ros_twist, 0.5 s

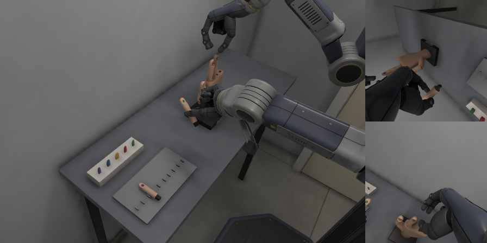R 466 -64 274, -3 14 -99, 100 2 -3, 21, tips 15 30 123, 24 65 124, 6 66 124, -10 40 65, -21 39 58. L 419 99 164, 81 23 -54, -4 94 34, 5, tips 16 -32 125, 16 -59 126, 7 -44 69, -10 -41 61, -22 -40 55. Base. Camera 153 576 650, 38 -61 -69, -80 -59 9

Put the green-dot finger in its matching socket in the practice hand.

right_twist: {linear: {x: 0.036, y: 0.072, z: 0.007}, angular: {x: 0.33, y: 0.53, z: 0.20}}
right_gripper: {position: 0.030}
right_thumb: {thumb_x: -0.002, thumb_y: -0.009, thumb_z: 0.002}
right_index: {index_x: 0.000, index_y: 0.007, index_z: 0.002}
right_middle: {middle_x: 0.000, middle_y: 0.005, middle_z: 0.002}
right_ring: {ring_x: -0.001, ring_y: 0.000, ring_z: 0.002}
right_little: {little_x: 0.000, little_y: 0.000, little_z: 0.000}
left_twist: {linear: {x: 0.029, y: -0.103, z: 0.070}, angular: {x: 0.29, y: -0.55, z: -0.07}}
left_gripper: {position: 0.000}
left_thumb: {thumb_x: 0.000, thumb_y: 0.005, thumb_z: 0.000}
left_index: {index_x: -0.002, index_y: -0.004, index_z: 0.001}
left_middle: {middle_x: 0.000, middle_y: 0.000, middle_z: 0.005}
left_ring: {ring_x: 0.000, ring_y: 0.000, ring_z: 0.005}
left_little: {little_x: -0.001, little_y: 0.000, little_z: 0.002}
cmd_vel: {linear: {x: 0.000, y: 0.000}, angular: {z: 0.000}}
